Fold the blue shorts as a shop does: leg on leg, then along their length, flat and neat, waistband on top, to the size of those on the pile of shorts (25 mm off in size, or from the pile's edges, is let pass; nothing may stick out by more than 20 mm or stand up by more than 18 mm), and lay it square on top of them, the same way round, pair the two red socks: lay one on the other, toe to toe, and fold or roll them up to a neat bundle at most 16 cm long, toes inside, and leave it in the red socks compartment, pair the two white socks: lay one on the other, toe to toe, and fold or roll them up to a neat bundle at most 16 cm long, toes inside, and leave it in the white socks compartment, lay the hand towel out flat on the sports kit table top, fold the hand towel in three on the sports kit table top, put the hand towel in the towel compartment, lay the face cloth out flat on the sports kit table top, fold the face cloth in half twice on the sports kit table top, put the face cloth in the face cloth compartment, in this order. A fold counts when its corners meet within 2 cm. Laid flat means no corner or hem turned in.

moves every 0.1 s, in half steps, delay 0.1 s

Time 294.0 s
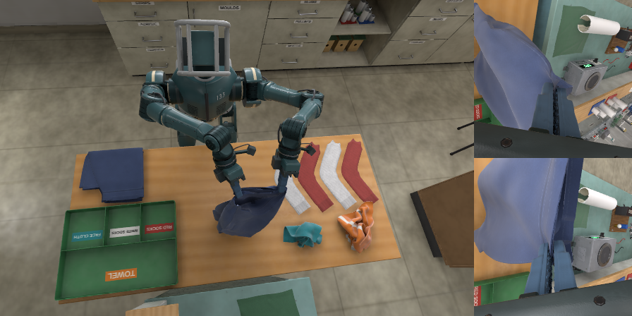C567 R518710302533577445541436435005e444696374 L554709307496576435510435424003e590709396

hold
hold
hold
hold
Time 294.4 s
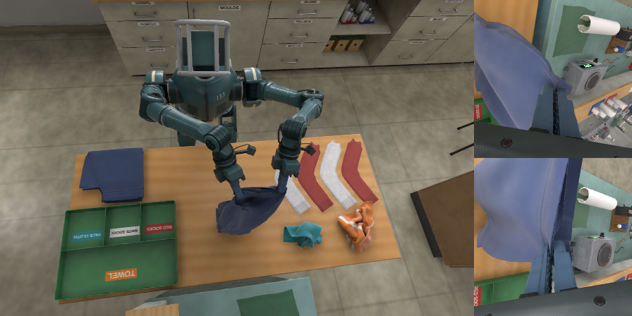C567 R518710302533577445541436435005e444696374 L554709307496576435510435424003e590709396

hold
hold
hold
hold
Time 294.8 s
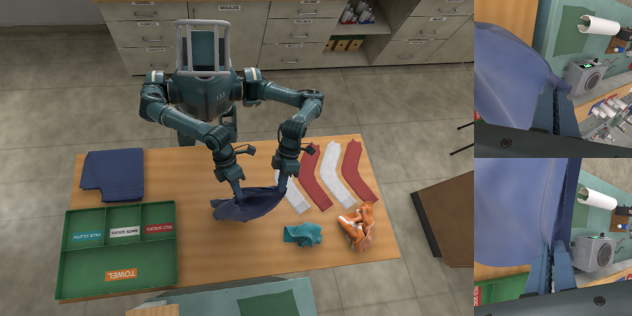C567 R518710302533577445541436435005e444696374 L554709307496576435510435424003e590709396

hold
hold
hold
hold
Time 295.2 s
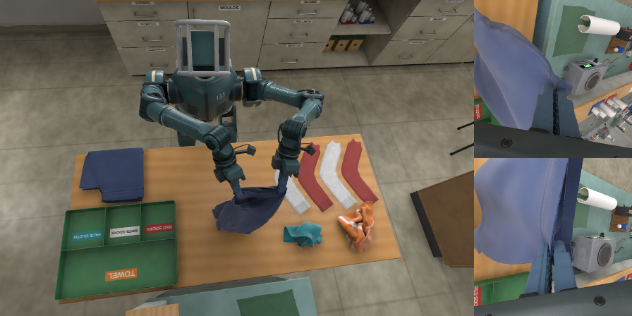C567 R518710302533577445541436435005e444696374 L554709307496576435510435424003e590709396

hold
hold
hold
hold
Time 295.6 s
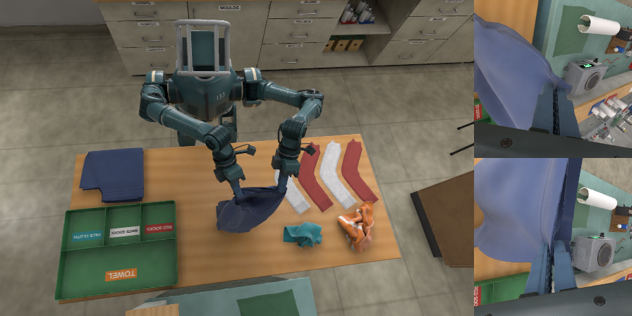C567 R518710302533577445541436435005e444696374 L554709307496576435510435424003e590709396

hold
hold
hold
hold
